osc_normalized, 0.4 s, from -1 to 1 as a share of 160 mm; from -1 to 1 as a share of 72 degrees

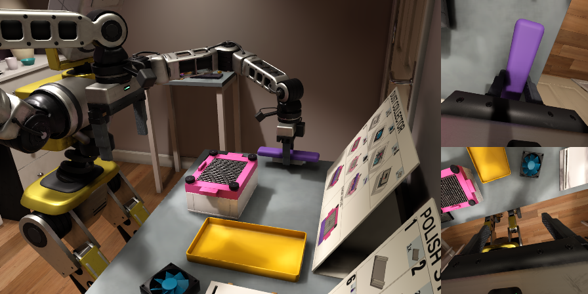R 282 -192 1064, 0 0 -100, 0 -100 0, 110. L 505 270 831, 0 0 -100, -1 100 0, 37. Base. Camera 710 -734 1351, -35 83 -43, 93 36 -6

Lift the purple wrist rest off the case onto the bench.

[0.000, 0.000, 0.000, 0.000, 0.000, 0.000, -1.00, 0.005, -0.004, -0.022, 0.000, 0.000, 0.000, 0.44, 0.000, 0.000, 0.000]
